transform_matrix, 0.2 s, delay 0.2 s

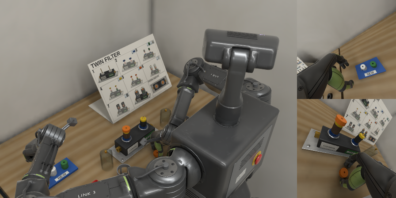R 345 -97 839, 0 0 -100, 88 -48 0, 42, tips 15 18 124, 24 75 125, 6 76 125, -10 41 66, -21 40 59. L 527 305 970, 0 0 -100, -99 -17 0, 47, tips 15 -16 124, 24 -78 125, 6 -77 125, -10 -40 66, -22 -39 60. Base. Camera -261 610 1862, 53 -57 -62, -73 -69 1
right matrix: 0.484 0.875 0.002 0.345 0.875 -0.484 -0.001 -0.097 0.000 0.003 -1.000 0.839; gripper: 0.042; thumb: 0.015 0.018 0.124; index: 0.024 0.075 0.125; middle: 0.006 0.076 0.125; ring: -0.010 0.041 0.066; little: -0.021 0.040 0.059
left matrix: 0.172 -0.985 0.000 0.527 -0.985 -0.172 -0.001 0.305 0.001 0.000 -1.000 0.970; gripper: 0.047; thumb: 0.015 -0.016 0.124; index: 0.024 -0.078 0.125; middle: 0.006 -0.077 0.125; ring: -0.010 -0.040 0.066; little: -0.022 -0.039 0.060
base: 0.000 0.000 0.000

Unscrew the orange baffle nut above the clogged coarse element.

right matrix: 0.491 0.871 0.003 0.356 0.871 -0.491 -0.001 -0.090 0.001 0.002 -1.000 0.894; little: -0.021 0.040 0.060
left matrix: 0.171 -0.985 0.000 0.527 -0.985 -0.171 -0.001 0.305 0.001 0.000 -1.000 0.970; ring: -0.010 -0.040 0.067; little: -0.021 -0.039 0.059
